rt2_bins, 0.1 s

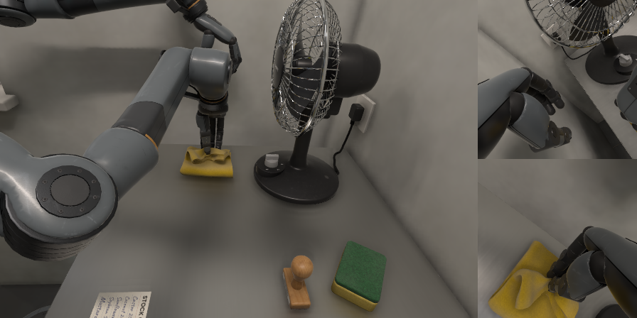R 597 -230 47, -14 -14 -98, 72 67 -20, 0, tips 14 36 124, 24 49 124, 6 53 127, -13 48 121. L 711 -158 201, 1 0 -100, -70 71 -1, 30, tips 17 -24 123, 26 -70 125, 6 -70 124, -15 -70 121. Camera 192 -670 403, 65 53 -55, 66 -75 6

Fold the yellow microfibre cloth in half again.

0 130 129 128 128 128 128 255 128 128 128 128 128 128 128 128 128 128 128 128 128 128 128 128 128 128 174 128 128 128 128 128 128 128 128 128 128 128 128
